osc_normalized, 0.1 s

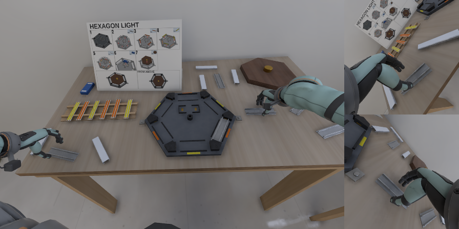R 677 -104 25, 5 1 -100, 93 36 5, 42, tips 12 12 105, 18 67 105, 3 67 105. L 233 524 52, 5 1 -100, -99 -14 -5, 41, tips 13 -12 105, 18 -66 105, 4 -67 105. Base. Head 23 41. Camera 143 34 502, 60 29 -75, 38 -92 -5

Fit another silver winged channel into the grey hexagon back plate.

[0.004, 0.000, -0.015, 0.000, 0.000, 0.000, -0.03, 0.000, 0.000, 0.000, 0.000, 0.000, 0.000, 0.000, 0.000, 0.000, 0.000, 0.000, 0.000, 0.000, 0.000, 0.000, -0.03, 0.000, 0.000, 0.000, 0.000, 0.000, 0.000, 0.000, 0.000, 0.000, 0.000, 0.000, 0.000, 0.000, 0.000]
